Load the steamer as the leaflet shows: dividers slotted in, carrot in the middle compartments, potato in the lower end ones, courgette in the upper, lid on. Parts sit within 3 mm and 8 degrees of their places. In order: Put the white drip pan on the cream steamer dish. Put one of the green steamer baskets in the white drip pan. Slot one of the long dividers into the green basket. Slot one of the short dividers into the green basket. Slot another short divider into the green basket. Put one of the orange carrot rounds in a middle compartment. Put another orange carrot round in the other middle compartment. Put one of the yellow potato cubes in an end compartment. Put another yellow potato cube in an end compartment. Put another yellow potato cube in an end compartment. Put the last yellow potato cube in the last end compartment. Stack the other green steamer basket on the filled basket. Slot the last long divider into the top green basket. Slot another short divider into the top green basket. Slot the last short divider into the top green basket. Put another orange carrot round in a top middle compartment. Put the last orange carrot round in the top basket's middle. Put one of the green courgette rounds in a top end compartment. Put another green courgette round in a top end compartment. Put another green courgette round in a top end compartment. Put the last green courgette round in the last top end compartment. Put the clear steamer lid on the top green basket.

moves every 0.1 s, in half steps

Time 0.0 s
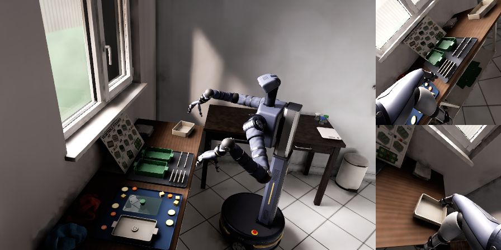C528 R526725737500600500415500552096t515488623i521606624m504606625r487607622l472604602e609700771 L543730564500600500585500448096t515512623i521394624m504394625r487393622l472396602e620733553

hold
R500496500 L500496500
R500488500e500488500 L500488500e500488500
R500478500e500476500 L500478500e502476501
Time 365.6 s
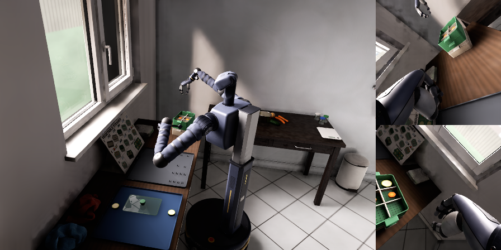C528 R503710813500600500401500484014t515532625i521561625m504561626r488562622l472563609e584686772 L466747680480597514508516402000t521456581i517453624m506456574r490460566l478461559e472729574

L486498485494490494500
L496498494
hold
L500500500
hold
Lt499500504i499494502
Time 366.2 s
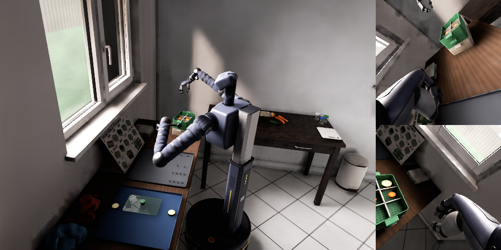C528 R503710813500600500401500484014t515532625i521561625m504561626r488562622l472563609e584686772 L465747679482598512511514402000t521456581i517453624m506456574r490460566l478461559e471728573

Lt499503519i498478504
Lt496522539i497460503
Lt495550539i499452499
Lt495553524i500460496l501500500
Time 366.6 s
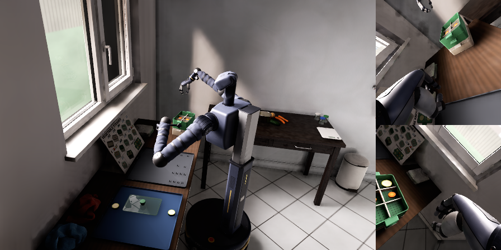C528 R503710813500600500401500484014t515532625i521561625m504561626r488562622l472563609e584686772 L465747679481598512511514402020t518474618i515421629m506456574r490460566l478461559e471728574

Lt497537505i500474495
Lt499516497
hold
hold
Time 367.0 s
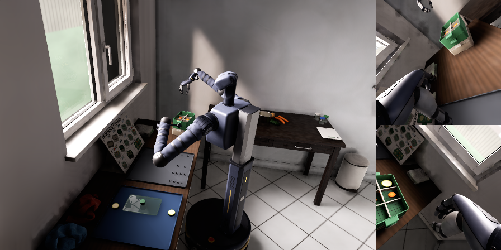C528 R503710813500600500401500484014t515532625i521561625m504561626r488562622l472563609e584686772 L465747679481598512511514402070t515511623i515396624m506456574r490460566l479461560e471728574

hold
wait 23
L475500479500488500500t500491501i500504501
L451502458499476497500t500483502i500512502e511476460
L442502441499468497500t500484501i500511501e515466448
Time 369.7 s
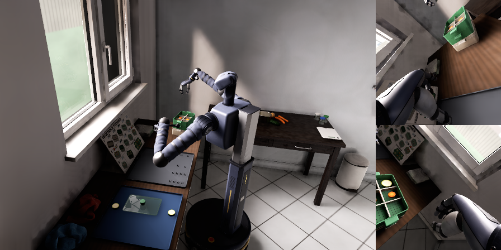C528 R504710813500600500401500484014t515532625i521561625m504561626r488562622l472563609e584686772 L460747674481598510520513403061t515504624i515400625m506456574r490460566l479461560e473725569

L442502432499464497500t500487500i500513500e518454441
L447502425499462497500t500489500i500510500e523446438
L452502423499462497500t500493500i500512500e530454442
L457506420499464496500t500494500i500505500e550510458
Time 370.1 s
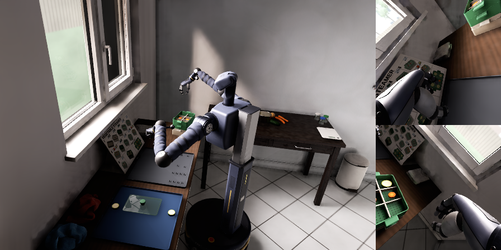C528 R503710813500600500401500484014t515532625i521561625m504561626r488562622l472563609e584687772 L448747658482598504546512412039t515489624i515415626m506456574r490460566l479461560e478715556

L458510417499464496500i500504500e563546468
L466514406499462497500i500503500
L472514400499462497500t500486498i501516498m500500498r500500498l500500498
L476512401497462495500t500496500i500505500m501500500r500500499l501500500
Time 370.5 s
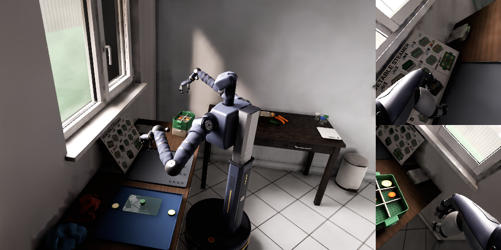C528 R503710813500600500401500484014t515532625i521561625m504561626r488562622l472563609e584687772 L440750638484599500569511429030t515484624i515422625m506456574r490460566l479461559e494725549

L477512404497462495500t500501500i500498500m500500501r500500501
L477512406499462497500t500507501r500500501l500500501
L475514405499462496500
L473514405499462496500i500499500
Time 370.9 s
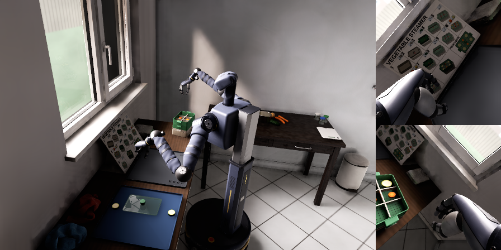C528 R503710813500600500401500484014t515532625i521561625m504561626r488562622l472563609e584687772 L435752617488599496587508451032t515485624i515421625m506456575r490460566l478461559e508732546

L472516406501462496500
L475518405501462496500
L475518403501462498500e534510499
L475514403501462498500e526506498
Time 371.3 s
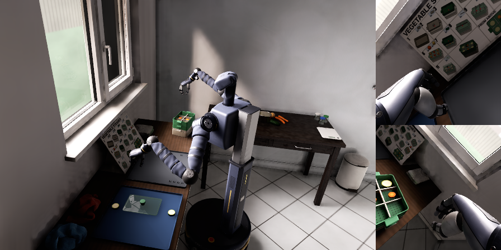C528 R503710813500600500401500484014t515532625i521561625m504561626r488562622l472563609e584686772 L430755598492600495597506475032t515486625i515421625m506456575r490460566l478461560e517735546

L475512403501462496500e517506499
L473512405501462496500e508506503
L472512406503462499500e503504503
L475510405503462499500
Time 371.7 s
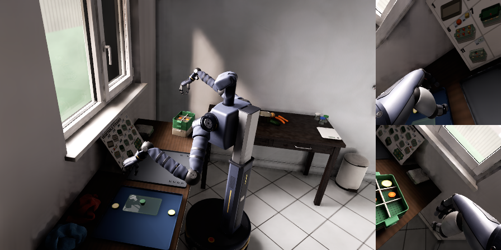C528 R503710813500600500401500484014t515532625i521561625m504561626r488562622l472563609e584687772 L423759574496600496600504508032t515486625i515421625m506456575r490460566l478461560e519737546

L477510404503462499500
L477512404503462499500
L477514404503462499500
L477512406503464499500
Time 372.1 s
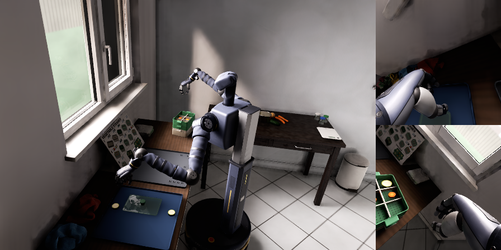C528 R504710813500600500401500484014t515532625i521561625m504561626r488562622l472563609e584687772 L418761553499600498593502536032t515486625i515421625m506456575r490460566l478461560e517737547

L477512406503464499500
L478512406502464501500e475490500
L480514413500466500500e475488498
L483516437500474500500e478492501
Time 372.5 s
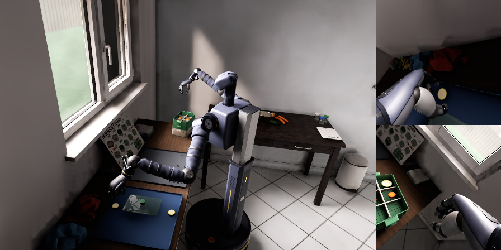C528 R503710813500600500401500484014t515532625i521561625m504561626r488562622l472563609e584687772 L414764532500600500580500560032t515486625i515421625m506456575r490460566l478461560e512736547

L489516465500484500500
L495510484
L499504496499498502500
hold
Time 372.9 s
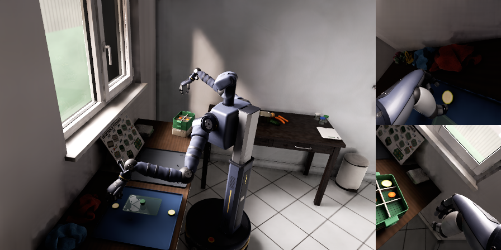C528 R503710813500600500401500484014t515532625i521561625m504561626r488562622l472563609e584686772 L412767527500600500576500565032t515486625i515421625m506456575r490460566l478461560e510735548

hold
hold
L499522502
L501544503499500497500
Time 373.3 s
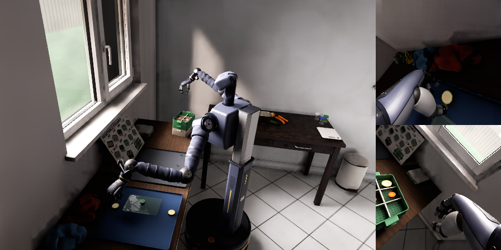C528 R503710813500600500401500484014t515532625i521561625m504561626r488562622l472563609e584686772 L412767527499600500576500565032t515486625i515421625m506456575r490460566l478461560e510736548

L501548503
L499538502
L502522501
hold
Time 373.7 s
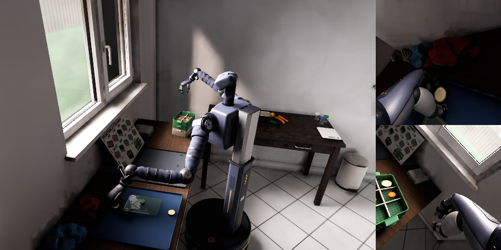C528 R503710813500600500401500484014t515532625i521561625m504561626r488562622l472563609e584687772 L412777528501600500576500566032t515486625i515421625m506456575r490460566l478461560e511738550

hold
L500500500
Lt500495500i500504500
Lt500494500i500505500
Li500505500
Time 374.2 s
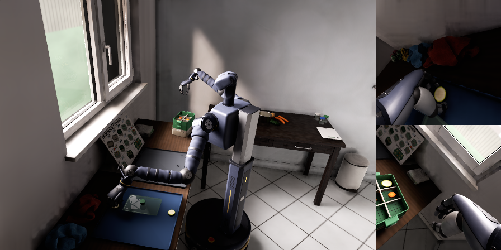C528 R503710813500600500401500484014t515532625i521561625m504561626r488562622l472563609e584687772 L412777528501600500576500566026t515482625i515424625m506456575r490460566l478461560e511738550

Lt500495500i500505500
Lt500499500i500502500
Lt501491498i501509498m500500499r500500499l501500499
Lt502477494i503522494m500500497r500500497l501499498
Lt503465488i504534488l501499497
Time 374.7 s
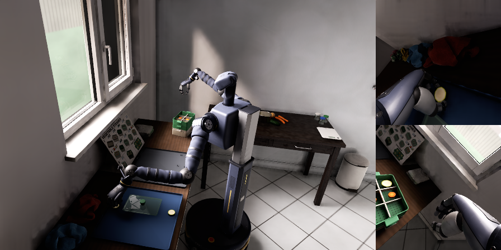C528 R503710813500600500401500484014t515532625i521561625m504561626r488562622l472563609e584686772 L412777528501600500576500566021t515478624i516428625m506456574r490460565l479461559e511738550

Lm500500497r500500497
Lm500500497r500500497l501500498
L500498500t502471491i505528491m500500497l500500498
L500478506500502500500t502476493i504523493m500500497r500500497l500500498
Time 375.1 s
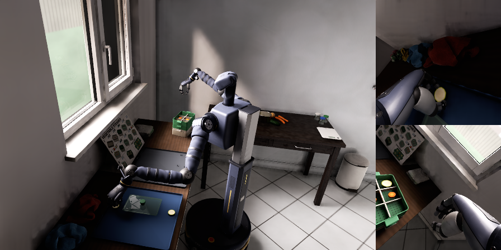C528 R503710813500600500401500484014t515532625i521561625m504561626r488562622l472563609e584686772 L412777528501600500576500566019t515477624i514429625m506456570r490460562l479460556e511738550

L503458518499504502500t501482495i503518495m500500497l500500498
L507454549499510502500t501486497i502514497m500500497r500499497l500499498
L513460580500516500500t500489498i501511498m500500497l500499498e512500496
L516468598500518500500t500490498i501510498m500500497r500499497l500499498e511502497
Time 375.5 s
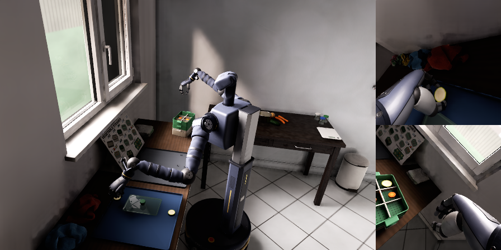C528 R503710813500600500401500484014t515532625i521561625m504561626r488562622l472563609e584687772 L413769535499600499579501561020t515478624i515429625m506456566r490459559l478460553e513738549

L520474604500520500500r500499498l500499498e510506501
L520474604500520500500t501488498m500499498e505506504
L518474603500520500500t501486497i502513497r500499499e497502503
L518474605502520501500t501484497i502514497r499499499e488500504
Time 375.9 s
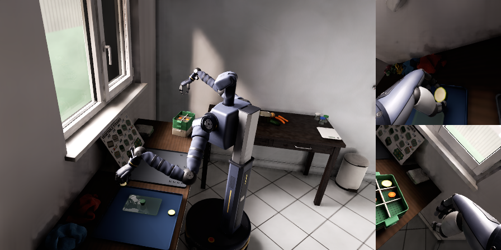C528 R503710813500600500401500484014t515532625i521561625m504561626r488562622l472563609e584686772 L418762561499600498588502547021t515478624i515428625m506456563r490458556l478458551e514739549

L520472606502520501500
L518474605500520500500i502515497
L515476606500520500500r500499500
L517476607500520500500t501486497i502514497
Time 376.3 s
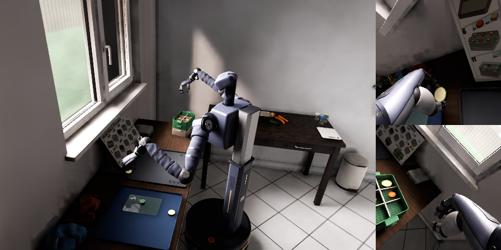C528 R504710813500600500401500484014t515532625i521561625m504561626r488562622l472563609e584687772 L422756584498600499594503534021t515477624i515428625m506455563r490458556l478458551e509739551

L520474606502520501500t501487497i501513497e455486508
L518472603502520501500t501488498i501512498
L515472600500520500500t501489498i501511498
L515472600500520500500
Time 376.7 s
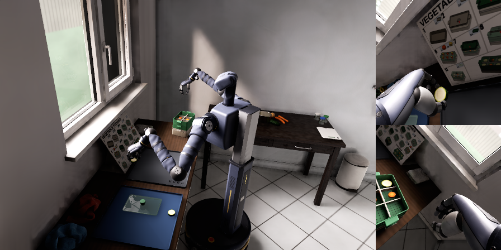C528 R504710813500600500401500484014t515532625i521561625m504561626r488562622l472563609e584687772 L425750607497600498598504519021t515478624i515428625m506455563r490457556l478458551e497735554

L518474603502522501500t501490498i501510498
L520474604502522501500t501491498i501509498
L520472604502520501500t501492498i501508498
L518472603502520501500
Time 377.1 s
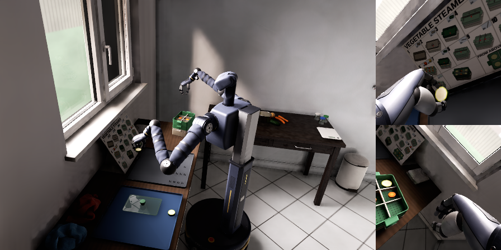C528 R503710813500600500401500484014t515532625i521561625m504561626r488562622l472563609e584687772 L430745630496600499600505504021t515478624i515428625m506455563r490457556l478458551e482730561

L518474603502520501500t501489498i502510498
L520474604502520501500t501484497i502515497
L522476604502520501500t502478494i503521494
L527480604502522501500t502478494i503522494
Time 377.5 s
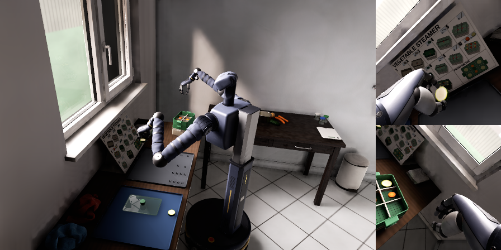C528 R503710813500600500401500484014t515532625i521561625m504561626r488562622l472563609e584687772 L434739652495600500599505489020t515477624i515428625m506455563r490457556l478458551e470731579

L529482602502522501500
L534486600502522501500t501481495i502520495
L541488598502522501500i502519495
L546492595502520501500t501482496i502518496
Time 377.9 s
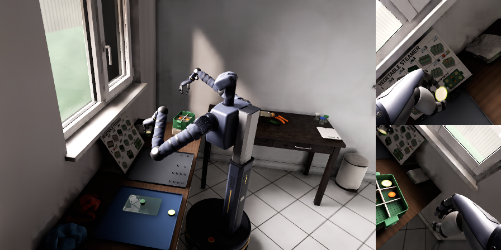C528 R503710813500600500401500484014t515532625i521561625m504561626r488562622l472563609e584687772 L440736672494600501596506474020t515477624i515428625m506455563r490457556l478458551e465734600

L549496594502522501500t501483496
L549498592502522501500t501484496i502516496
L552498591502522501500t501485497i502515497
L556500592501522503500t501487497i501514497e509496575
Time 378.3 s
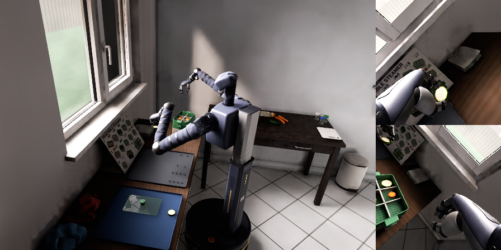C528 R503710813500600500401500484014t515532625i521561625m504561626r488562622l472563609e584687772 L452735696494600503590506457020t515477624i515428625m506455563r490457556l478458551e466735619

L558502591501522503500i502513497e511494573
L558498591502522501500t501488498e515496575
L558498591502522501500i502512498e519494576
L556498592502522501500e522490573
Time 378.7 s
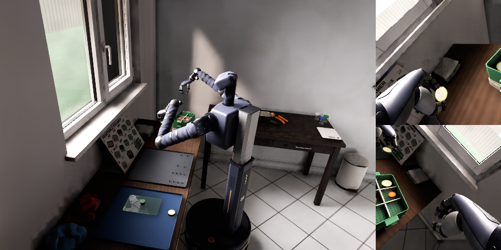C528 R504710813500600500401500484014t515532625i521561625m504561626r488562622l472563609e584687772 L465735716493600504581508443021t515478624i515429625m506455563r490457556l478458551e469734636

L556498592502522501500t501487497e525488570
L554496592502522501500e517474564
L554496590502522501500t501489498i501511498e500452557
L553498589502522501500t501491498i501510498e501450553
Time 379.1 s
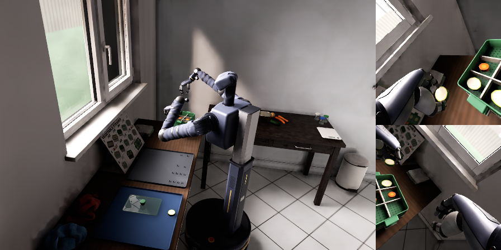C528 R504710813500600500401500484014t515532625i521561625m504561626r488562622l472563609e584687772 L477735737493600505571508430021t515477624i515428625m506455563r490457556l478458551e472727650

L551500588503522499500e520466555
L554502590503522499500e535478560
L556504592504522501500e542480563
L557504595504522501500t501488498i501512498e539468559
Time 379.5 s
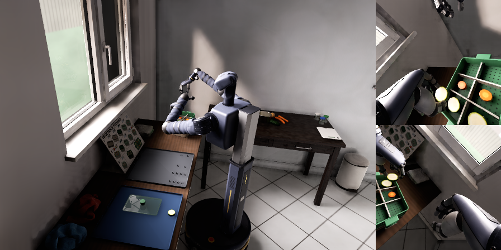C528 R503710813500600500401500484014t515532625i521561625m504561626r488562622l472563609e584687772 L489735757494600507558509419021t515478624i515428625m506455563r490457556l478458551e479720664

L555500594504522499500t501487497i501513497e528442556
L551502588503520499500e527430553
L545504580503518499500e530432548
L534508558503514499500t502488498i502512498e523450531
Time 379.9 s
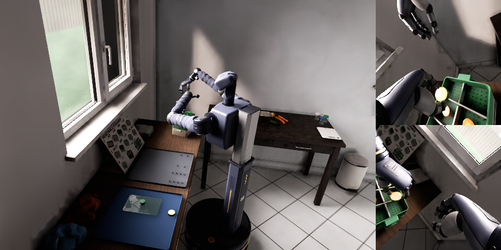C528 R503710813500600500401500484014t515532625i521561625m504561626r488562622l472563609e584686772 L500736777495600508544509411021t515478624i515429625m506455563r490457556l478458551e486706676

L519510532503508499500e513470517
L508508513e503482505
L501502504t501490498i501509498e498490499
L498500499502500501500t500495499i500505499e496490501
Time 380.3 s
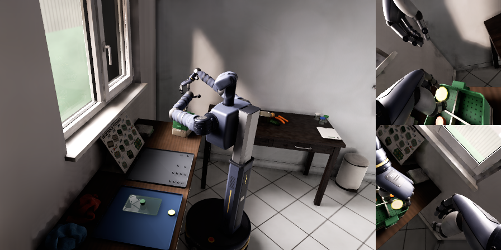C528 R503710813500600500401500484014t515532625i521561625m504561626r488562622l472563609e584687772 L503738782496599509541510409021t516478624i515428626m506455563r490457556l478458551e488701679

L500498500t500496499i500504499m500500502r500501502l501501501e494486498
Lm500500503r500501503l501501502e494484498
Lt500494499i501505499m500501504l501501503
Lt500492499i501507499m500500502l500500501
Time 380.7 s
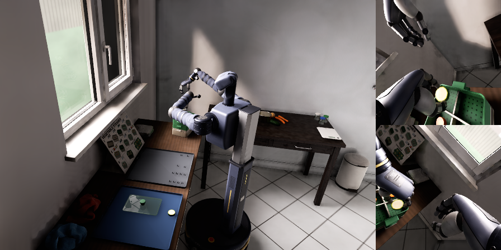C528 R504710813500600500401500484014t515532625i521561625m504561626r488562622l472563609e584687772 L503738782495599510541511409022t515478624i515428625m506455565r490458558l479459553e487699679

Lt500491499i501509499m500500499r500500499
Lt501490498i501510498r500499498l500499498
Lm500500497
L501502498t501493499i501507499r500499498
